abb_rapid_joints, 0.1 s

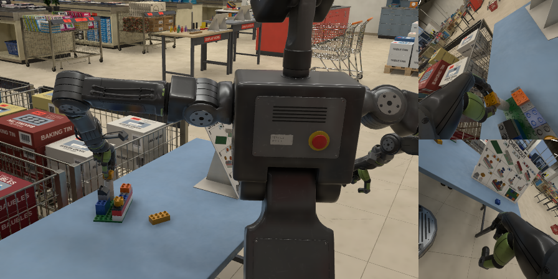R joints -27 74 -3 128 65 -39 -9, 310 -276 102, 0 0 -100, 71 71 0, 26, tips 16 18 106, 16 76 108, 6 43 74, -10 40 67, -21 39 60. L joints 32 97 -69 92 113 -17 -22, 372 558 114, 0 -1 -100, -100 3 0, 26, tips 15 -26 124, 24 -66 126, 6 -67 125, -10 -42 56, -22 -42 51. Torso joints 469. Base. Camera -972 184 748, 94 2 -35, 2 -100 2
T_ROB_R: MoveAbsJ [-27.5,74.4,-3.2,128.3,64.6,-38.8,-9.2], vmax, fine, tool0;
T_ROB_R: g_MoveTo 26.2;
T_ROB_R: Set_thumb [16.0,18.4,106.3];
T_ROB_R: Set_index [16.4,75.8,107.6];
T_ROB_R: Set_middle [6.4,43.3,74.1];
T_ROB_R: Set_ring [-10.2,40.4,66.5];
T_ROB_R: Set_little [-21.2,38.7,59.7];
T_ROB_L: MoveAbsJ [31.6,96.6,-69.1,92.0,112.6,-16.5,-21.7], vmax, fine, tool0;
T_ROB_L: g_MoveTo 25.6;
T_ROB_L: Set_thumb [14.6,-25.9,124.0];
T_ROB_L: Set_index [23.7,-66.4,125.8];
T_ROB_L: Set_middle [6.0,-66.5,125.1];
T_ROB_L: Set_ring [-10.4,-42.1,56.2];
T_ROB_L: Set_little [-21.8,-41.5,50.7];
Set_torso [468.8];
Set_base [0.0,0.0,0.0];

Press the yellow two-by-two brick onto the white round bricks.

T_ROB_R: g_MoveTo 26.7;
T_ROB_R: Set_thumb [16.9,17.7,106.0];
T_ROB_R: Set_middle [6.4,43.3,74.2];
T_ROB_R: Set_ring [-10.3,40.4,66.5];
T_ROB_R: Set_little [-21.8,39.4,59.0];
T_ROB_L: MoveAbsJ [32.9,96.6,-71.3,91.4,118.9,-15.2,-27.2], vmax, fine, tool0;
T_ROB_L: g_MoveTo 10.8;
T_ROB_L: Set_thumb [17.3,-54.6,113.3];
T_ROB_L: Set_index [21.7,-50.7,121.1];
T_ROB_L: Set_middle [5.4,-53.5,119.6];
T_ROB_L: Set_ring [-10.6,-42.3,56.1];
T_ROB_L: Set_little [-21.1,-40.7,51.4];
